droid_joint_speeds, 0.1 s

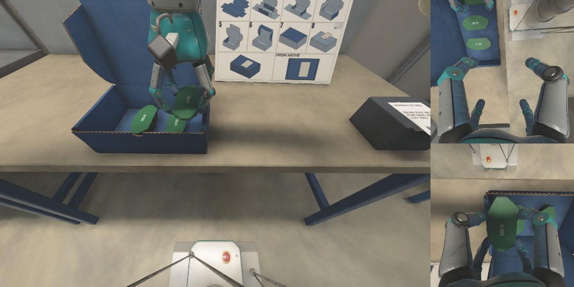R joints 70 8 -63 86 65 -98 39, 392 51 915, 2 3 -100, 70 71 3, 61, tips 0 -37 122, 38 0 122, 0 38 122, -37 0 122. L joints 66 63 -41 131 -80 107 -59, 334 235 1074, 0 0 -100, -76 -65 0, 101, tips 0 57 123, 57 0 123, 0 -57 123, -57 0 123. Torso joints 480. Base. Head 0 50. Camera 154 0 1068, 64 0 -77, 0 -100 0

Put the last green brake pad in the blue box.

[0.21, -0.46, -0.01, -0.94, -0.05, 0.25, -0.36, 0.63, 0.000, 0.000, 0.000, 0.000, 0.000, 0.000, 0.000, 0.000, 0.000, 0.000, 0.000, 0.000, 0.01, -0.01, -0.01, -0.01, 0.00, 0.01, 0.01, 0.20, 0.000, 0.000, 0.000, 0.000, 0.000, 0.000, 0.000, 0.000, 0.000, 0.000, 0.000, 0.000, 0.000, 0.000, 0.000, 0.00, 0.00, 0.00]
